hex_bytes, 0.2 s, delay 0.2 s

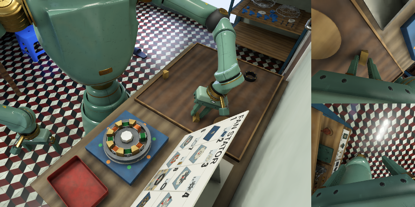R -467 804 442, 0 100 0, -100 0 1, 108. L 172 641 509, -32 95 2, -94 -32 7, 27. Base. Camera 1491, 1 75 66, 100 -1 0

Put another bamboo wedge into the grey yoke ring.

800800800800800800055803803805800800800CD3800800800
